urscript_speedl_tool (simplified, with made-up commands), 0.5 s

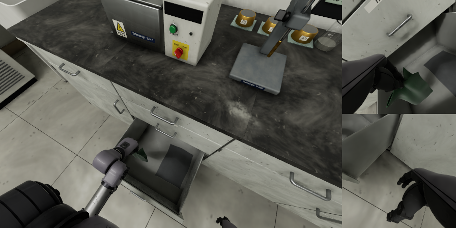R 221 807 -218, -21 90 -37, 44 43 79, 78, tips 15 0 125, 25 93 126, 5 93 125, -11 40 66, -27 38 59. L -199 749 153, -2 100 -1, -48 -2 -88, 0, tips 13 -42 125, 21 -51 126, 5 -50 127, -12 -43 56, -28 -40 51. Base. Head 29 63. Camera 1193, 0 89 45, 100 0 0

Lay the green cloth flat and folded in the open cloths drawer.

right: speedl(in_tool([0.000, 0.000, 0.000, 0.00, 0.00, 0.00]), a=5)
right: rq_move(48)
right: set_thumb([0.000, 0.000, 0.000])
right: set_index([0.000, 0.000, 0.000])
right: set_middle([0.000, 0.000, 0.000])
right: set_ring([0.000, 0.000, 0.000])
right: set_little([0.000, 0.000, 0.000])
left: speedl(in_tool([0.002, 0.066, 0.147, 0.20, 0.02, 0.00]), a=5)
left: rq_move(255)
left: set_thumb([0.000, 0.000, 0.000])
left: set_index([0.000, 0.000, 0.000])
left: set_middle([0.000, 0.000, 0.000])
left: set_ring([0.000, 0.000, 0.000])
left: set_little([0.000, 0.000, 0.000])
set_base([0.000, 0.000, 0.000])
set_head([0.00, 0.00])
